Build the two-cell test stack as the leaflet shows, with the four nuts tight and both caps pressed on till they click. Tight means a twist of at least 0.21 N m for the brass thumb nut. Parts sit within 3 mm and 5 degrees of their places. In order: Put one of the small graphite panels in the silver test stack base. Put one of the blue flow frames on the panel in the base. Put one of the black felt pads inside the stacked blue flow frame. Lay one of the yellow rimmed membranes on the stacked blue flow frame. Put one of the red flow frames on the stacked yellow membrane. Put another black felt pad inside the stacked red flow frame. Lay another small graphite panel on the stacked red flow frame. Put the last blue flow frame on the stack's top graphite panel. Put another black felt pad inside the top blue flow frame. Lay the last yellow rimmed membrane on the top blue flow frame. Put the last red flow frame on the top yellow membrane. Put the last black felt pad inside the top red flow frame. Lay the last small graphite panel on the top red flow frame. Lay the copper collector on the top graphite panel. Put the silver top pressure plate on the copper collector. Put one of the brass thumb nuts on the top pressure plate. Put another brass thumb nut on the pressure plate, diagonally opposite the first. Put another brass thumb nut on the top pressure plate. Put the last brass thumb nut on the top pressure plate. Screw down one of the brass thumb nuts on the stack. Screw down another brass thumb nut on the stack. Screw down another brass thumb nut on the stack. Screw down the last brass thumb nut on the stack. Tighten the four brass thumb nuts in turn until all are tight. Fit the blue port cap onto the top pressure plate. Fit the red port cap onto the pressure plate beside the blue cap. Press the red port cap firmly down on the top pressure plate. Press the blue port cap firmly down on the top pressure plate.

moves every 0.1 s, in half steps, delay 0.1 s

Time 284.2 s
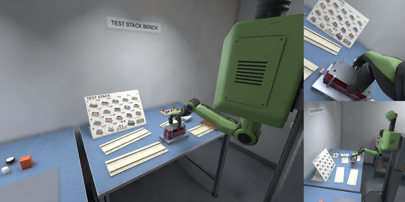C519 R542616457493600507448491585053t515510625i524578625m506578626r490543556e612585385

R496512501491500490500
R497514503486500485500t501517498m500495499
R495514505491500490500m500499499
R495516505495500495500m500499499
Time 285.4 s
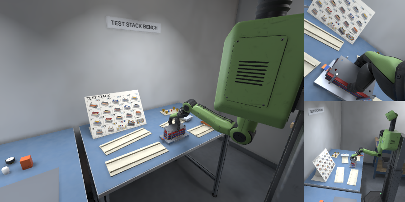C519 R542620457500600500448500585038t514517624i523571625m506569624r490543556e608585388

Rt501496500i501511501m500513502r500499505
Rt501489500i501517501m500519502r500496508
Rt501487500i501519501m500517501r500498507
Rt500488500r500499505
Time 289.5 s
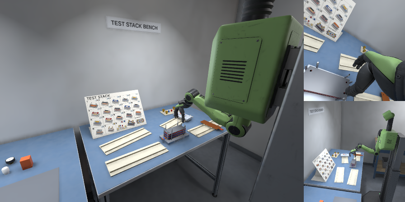C519 R557609473503600497475504597069t515505624i524588626m506588626r490540566e614583402

R590514549497548497500
R593520546499548496500
R592524542500550498500
R593526538500550498500
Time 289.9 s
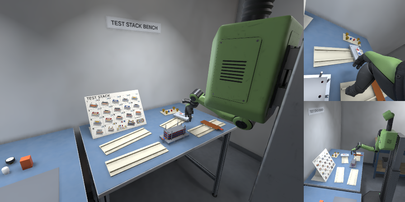C519 R577613482502600494512505599069t515505624i524588626m506588626r490540566e626577409

R595528535501550496500
R594528533503548495500
R594528531505548497500
R595526529505550497500
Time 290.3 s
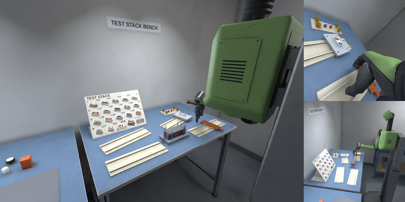C519 R597620490502600495547503588069t515505624i524588626m506588626r490540566e634572414

R597526526507550496500
R596524525509548496500
R591522520510546498500
R569514513510536498500
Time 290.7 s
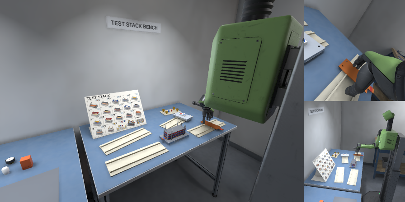C519 R617626495503600500575498566069t515505624i524588626m506588626r490540566e638568417

R545508506506522499500
R523502503501510498500
hold
hold
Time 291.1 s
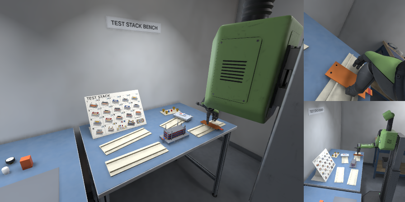C519 R623627496504600502582495557069t515505624i524588626m506588626r490540566e639567418

hold
R500506498500498502500
R500514498
R500524498499498504500
R500528498
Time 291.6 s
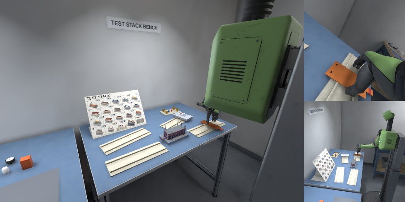C519 R623629496503600502581496558069t515505624i524588626m506588626r490540566e639567417

R500522500499500502500
R500514500
R498506500500500502500
hold
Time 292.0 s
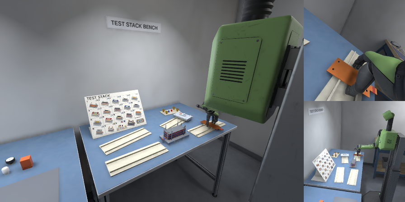C519 R623633496501600501581498558069t515505624i524588626m506588626r490540566e638568417

R500500500
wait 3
Rt500509500i500493500m500492500
Rt500512500i500489500m500488500
Rt500512500i500489500m500488500
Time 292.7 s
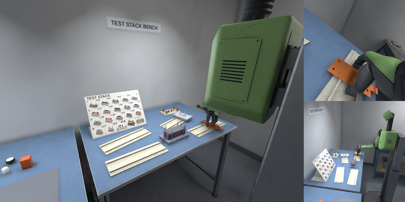C519 R623633496501600501581498558061t515508624i524585626m506584626r490540566e638568417

Rt500501500i500501500m500500499
Rt500508500i499500500m500498499r500500499
Rt501515498i499496499m500495498r500500497
Rt501518497i499493499m500492498
Rt501519497i500490499m500489498r500500497
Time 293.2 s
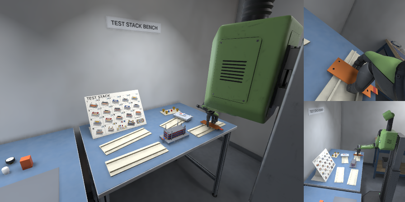C519 R623633496501600501581498558054t515513625i523582626m506582625r490540564e638568417

Ri500489499m500488498r500500497
hold
R500496498t500519497i499490499r500500497
R500490498500500498500
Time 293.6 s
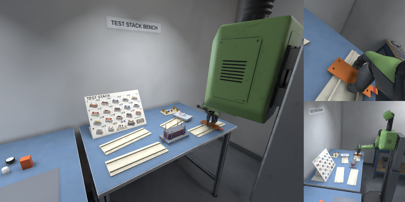C519 R623633496501600501581498558053t516513624i524581625m506581625r490540560e638568417

R498478500501500498500r500501497
R496464499501500496500
R486460495501492496500
R470460493499476496500t501519497r500501498
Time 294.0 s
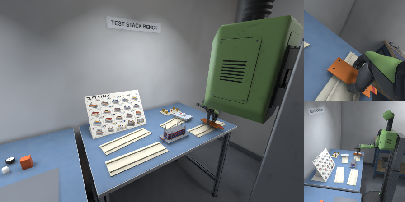C519 R622627496504600502580496560053t515513624i523581625m506581625r490541557e640567417

R450464487497462497500
R432464481496454499500
R418466474496450501500
R409464472499450502500
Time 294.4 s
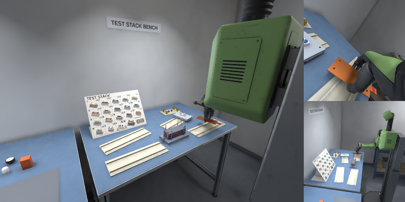C519 R608619492505600501556496582053t515513624i523581625m506581625r490542556e642567414

R406466467499452504500
R407468464501452506500
R408470460501452506500
R409470456503452505500
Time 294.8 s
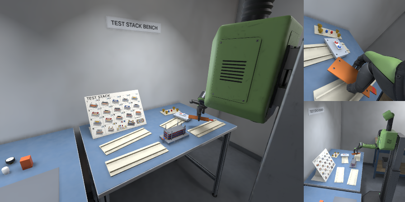C519 R589612485501600503523497597053t515513624i523581625m506581625r490542556e639571409

R408474452503452505500
R411480447503452503500
R412484443505452503500
R413490438505452503500
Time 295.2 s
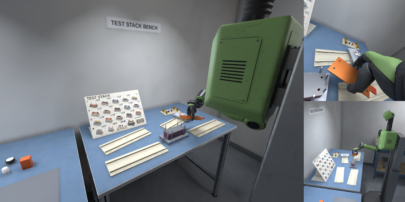C519 R570608474497600506487494599053t515513624i523581625m506581625r490542556e631578401

R415492438507454503500
R419494437509458504500
R431494444507464504500
R452496460507476503500
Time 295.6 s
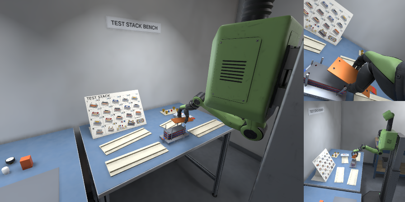C519 R554606462493599510458488590053t515513624i523581625m506581625r490542556e620584388

R472498476502486501500
hold
hold
hold
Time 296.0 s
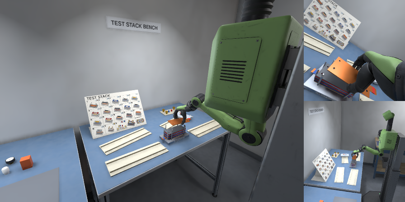C519 R550606459492599511452486587053t515513624i523581625m506581625r490542556e617584384

hold
hold
R500498498
hold
hold
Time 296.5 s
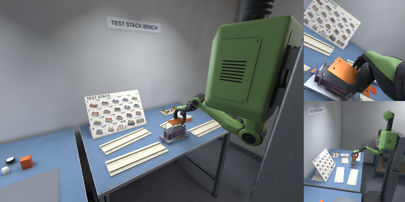C519 R550606459492599511452487587053t515513624i523581625m506581625r490542556e617585384

B499500501
B492500511
B480500528
R501496494 B470499539
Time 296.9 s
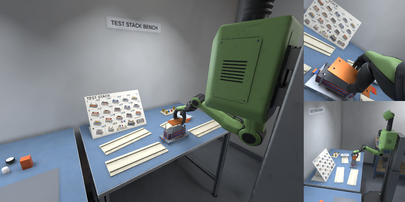C519 R547607456491599510449487585053t515513624i523581625m506581625r490542556e617585383

R502494491 B467499538
R503494495 B472500530
B485500514
R497502507
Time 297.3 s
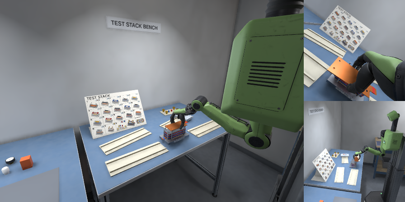C519 R544606441490599510440486579053t515513624i523581625m506581625r490542556e620585378

hold
hold
hold
hold
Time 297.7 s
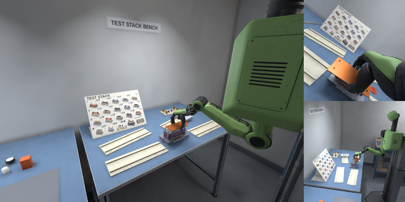C519 R543607443490599509440487579053t515513624i523581625m506581625r490542556e620585378

hold
hold
hold
hold
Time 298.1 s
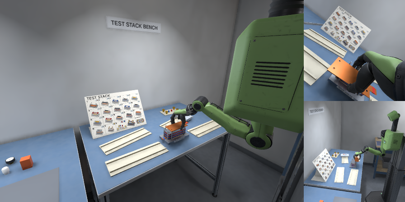C519 R543606442490599509440487579053t515513624i523581625m506581625r490542556e620585378

R501496512500502500500
R501498529501506498500
R502500551501508498500
R503500563501512496500
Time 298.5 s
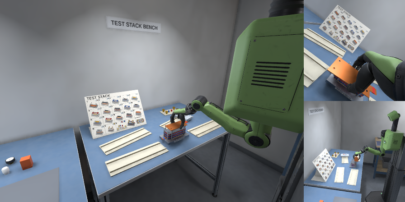C519 R543606446491599510442487581053t515513624i523581625m506581625r490542556e619584384

R504496552501510498500
R504496534501506498500
R502496516
R501496506
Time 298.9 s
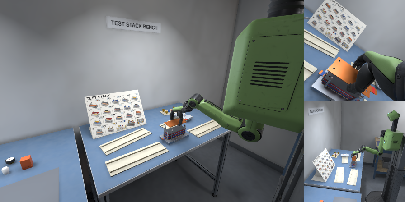C519 R544607456494599511447487584053t515513624i523581625m506581625r490542556e618583391

hold
hold
hold
hold
B496500502
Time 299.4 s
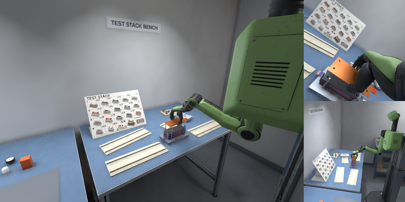C519 R544606457494599511447487584053t515513624i523581625m506581625r490542556e618583391

B485500507
B473500512
B470500512
B479500507
